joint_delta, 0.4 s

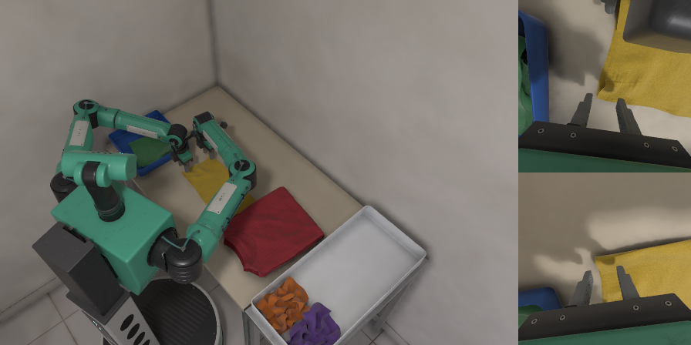R joints 85 -5 -96 59 -92 83 81, 650 123 49, 0 0 -100, -30 -95 0, 40. L joints 86 42 -98 111 -97 81 -128, 529 171 49, 0 0 -100, -30 -95 0, 40. Torso joints 607. Base. Camera -299 -758 1543, 52 33 -79, 54 -84 0

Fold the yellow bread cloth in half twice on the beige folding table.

R486483489470495499490500 L480504496493486477492500 B500500500
